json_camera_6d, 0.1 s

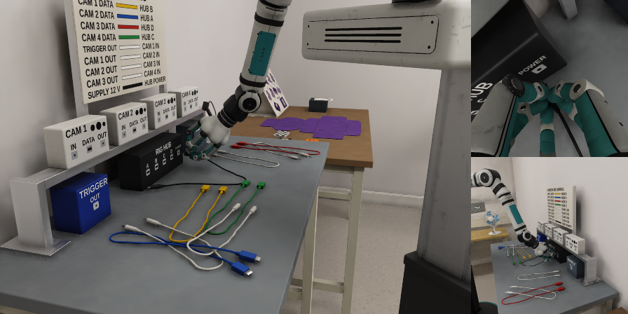R -136 -14 1269, -68 63 38, 68 73 2, 13, tips 0 -14 143, 8 -3 141, 11 10 143, -11 9 143, -9 -3 141. Base. Camera 401, 0 -96 -29
{"arm": {"position": [-0.136, -0.014, 1.269], "rotation": [0.262, -0.272, 0.926, 0.682, 0.731, 0.022], "gripper": 0.013, "thumb": [0.000, -0.014, 0.143], "index": [0.008, -0.003, 0.141], "middle": [0.011, 0.010, 0.143], "ring": [-0.011, 0.009, 0.143], "little": [-0.009, -0.003, 0.141]}, "base": [0.000, 0.000, 0.000]}

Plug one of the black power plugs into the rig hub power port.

{"arm": {"position": [-0.141, -0.017, 1.275], "rotation": [0.280, -0.272, 0.921, 0.692, 0.722, 0.003], "gripper": 0.000, "thumb": [0.000, -0.012, 0.142], "index": [0.006, -0.002, 0.140], "middle": [0.004, 0.006, 0.140], "ring": [-0.004, 0.006, 0.139], "little": [-0.007, -0.002, 0.140]}, "base": [0.000, 0.000, 0.000]}
